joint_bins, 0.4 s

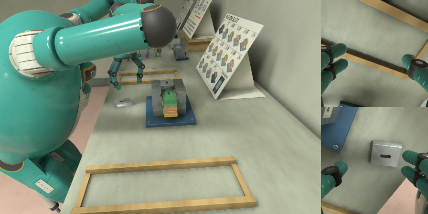R joints 116 50 -67 135 -76 90 86, 303 -51 91, 0 0 -100, -91 -41 0, 72, tips 0 -45 145, 12 44 147, -12 44 147. L joints 117 85 -78 124 -73 88 79, 413 228 113, 0 0 -100, 97 24 0, 72, tips 0 46 145, 12 -44 147, -12 -44 147. Torso joints 402. Base. Camera 305 -941 401, 11 90 -43, 99 -15 -5

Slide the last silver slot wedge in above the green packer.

116 114 115 143 103 121 183 146 128 128 128 128 128 128 128 128 128 129 128 128 128 128 129 128 147 128 128 128 128 128 128 128 128 128 127 128 128 128
